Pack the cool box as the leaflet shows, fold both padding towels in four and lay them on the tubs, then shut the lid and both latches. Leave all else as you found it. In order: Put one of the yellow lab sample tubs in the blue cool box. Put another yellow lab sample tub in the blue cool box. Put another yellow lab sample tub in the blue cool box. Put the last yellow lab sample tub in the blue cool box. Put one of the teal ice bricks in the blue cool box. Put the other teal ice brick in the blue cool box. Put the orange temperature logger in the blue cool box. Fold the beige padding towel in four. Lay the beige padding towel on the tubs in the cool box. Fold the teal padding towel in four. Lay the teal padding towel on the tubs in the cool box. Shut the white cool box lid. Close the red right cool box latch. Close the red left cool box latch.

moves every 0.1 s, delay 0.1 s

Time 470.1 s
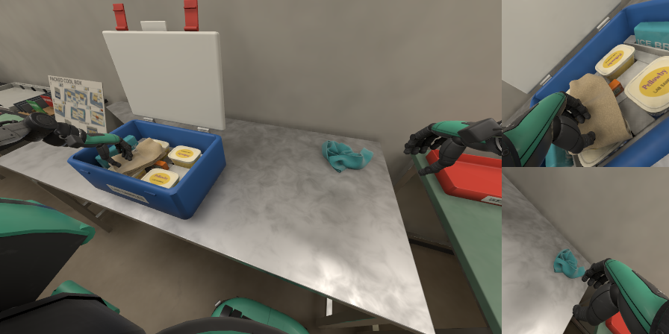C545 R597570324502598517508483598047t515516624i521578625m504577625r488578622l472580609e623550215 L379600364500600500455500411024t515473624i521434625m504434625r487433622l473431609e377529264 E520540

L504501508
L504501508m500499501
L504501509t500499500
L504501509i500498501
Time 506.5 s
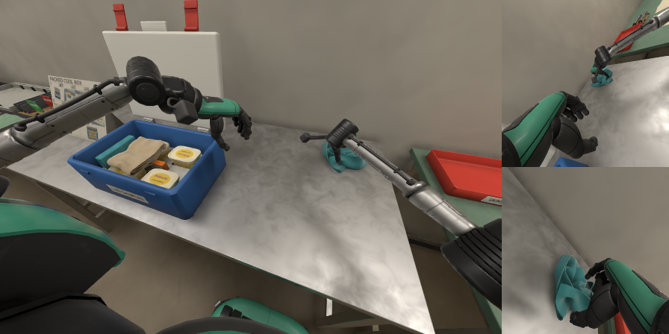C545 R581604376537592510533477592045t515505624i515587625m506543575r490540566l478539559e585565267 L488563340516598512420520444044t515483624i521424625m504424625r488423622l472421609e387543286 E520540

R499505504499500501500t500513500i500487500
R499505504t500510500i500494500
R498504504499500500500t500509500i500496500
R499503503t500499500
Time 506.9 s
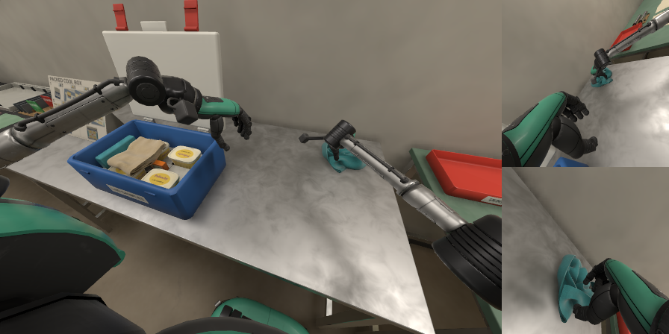C545 R581607377536593509533478592024t515519624i515572625m506543574r490540566l478539559e582565269 L488563340516598512420520444044t515483624i521424625m504424625r488423622l472421609e387543286 E520540

Rt500504499i500491499m500500498r500500498l501500499
Rt500502500i499498500m500501500r499500500l501500500
R500500500t500506499i500496499m500500499
Rt500499500i500502500m500500501r500500501
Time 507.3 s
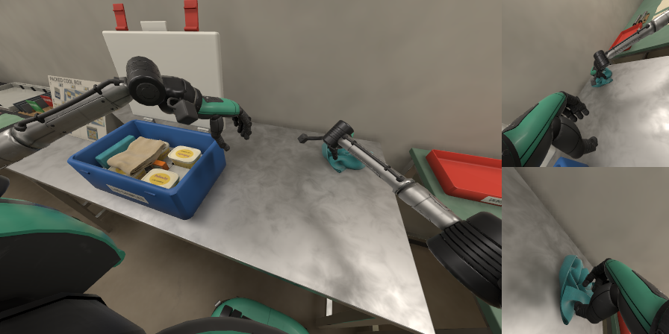C545 R580608378536593508533479592017t515523624i515567625m506543573r490540565l479539559e581564269 L488563340516598512420520444044t515483624i521424625m504424625r488423622l472421609e387543286 E520540

Rt500501500i500499500
R500500501499498501500t500499501i500502501
R501501502499495501500t500501500i500501500
R502502504499491501500t501509498i501492498m500500498r500500498l500500499e508497498
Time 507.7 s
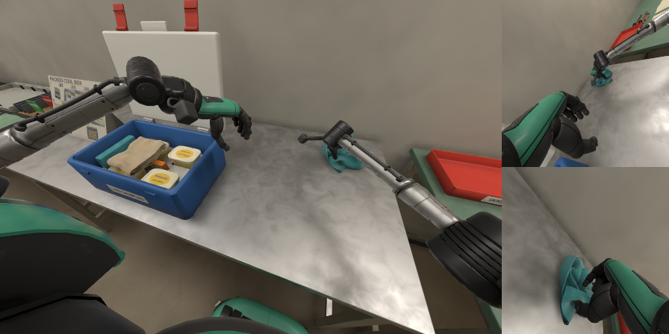C545 R580608378535593508532480592016t515524624i515568625m506543574r490540566l479539559e581564269 L488563340516598512420520444044t515483624i521424625m504424625r488423622l472421609e387543286 E520540

R502504505499488502500t500503500i500498500m500501500r499500500l500499500
R504505505499486503500t500506499i500495499m500500499r500500499l500500499
R504506503498486503500t499497501i499504501m500500501r500500501l500500501
R503507502498487503500t500501500i500499500
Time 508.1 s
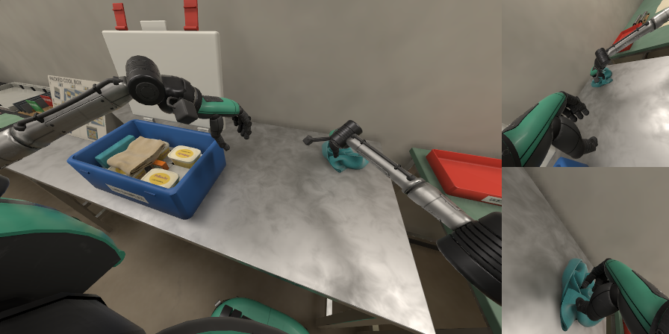C545 R581610380532594512518482597010t515529624i516565625m506544573r490540566l479539559e584563268 L488563340516598512420520444044t515483624i521424625m504424625r488423622l472421609e387543286 E520540

R502507502499489503500t501507498i501493498m500500498r500500498l500500499
R502509502499492502500t500499500i500501500m500500501r500501500l501500500
R502511501499495501500i499503501r500500501
R501512500499497500500r500500501l500500501
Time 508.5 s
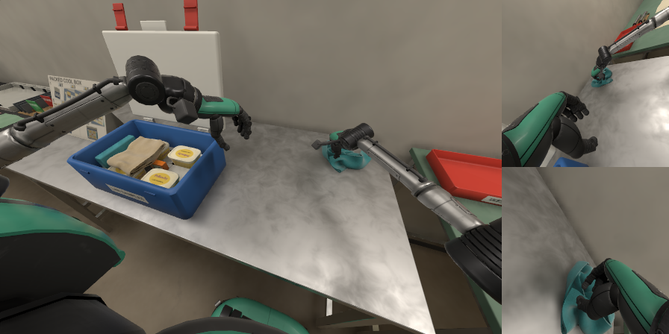C545 R582613381527595514503485599004t516533623i516561624m507543572r490540565l479539559e586564267 L488563340516598512420520444044t515483624i521424625m504424625r488423622l472421609e386543286 E520540

R500512500
R499510500500499500500
R500507499
R501504499
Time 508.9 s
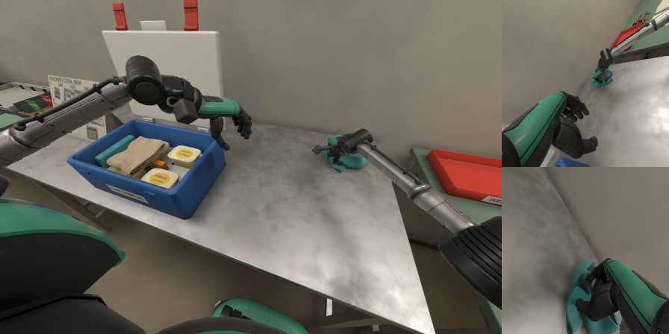C545 R582618381526596514500486599012t515528624i515567625m507543574r490540566l478539560e584565268 L488563340516598512420520444044t515483624i521424625m504424625r488423622l472421609e387543286 E520540

R501501499499500500500
hold
hold
hold
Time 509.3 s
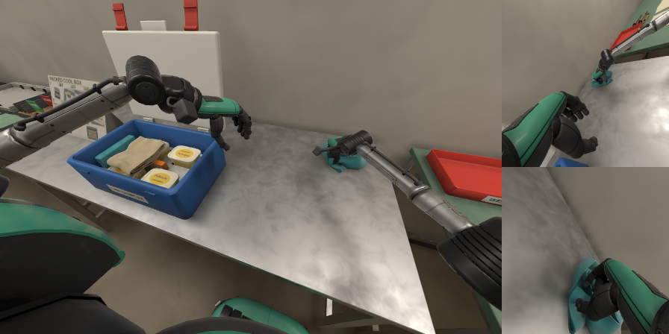C545 R582619381526596513500486599012t515528624i515567625m507543574r490540566l478539560e584565268 L488563340516598512420520444044t515483624i521424625m504424625r488423622l472421609e386543286 E520540

R500500500498500500500t500497501i500502500
R500501499496500500500t500496501i500503500
R500501499494500500500
R500501499492500500500t500498500
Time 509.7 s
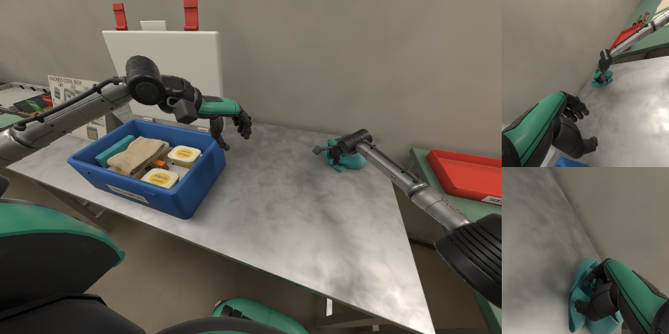C545 R582619381526596510500490600016t515525625i515569625m507543575r490540566l478539560e583564268 L488563340516598512420520444044t515483624i521424625m504424625r488423622l472421609e386543286 E520540

R501501500490500500500
R500501500490500500500
R499500500492500500500
R499500500495500500500
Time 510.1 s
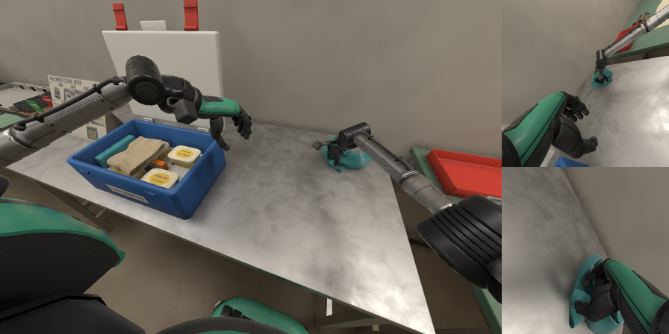C545 R582620380526597497500503600018t515524625i515569625m507543575r490540566l478539560e576560273 L488563340516598512420520444044t515483624i521424625m504424625r488423622l472421609e387543286 E520540

R500500499497500500500
hold
hold
hold
Rt500506500i500495500
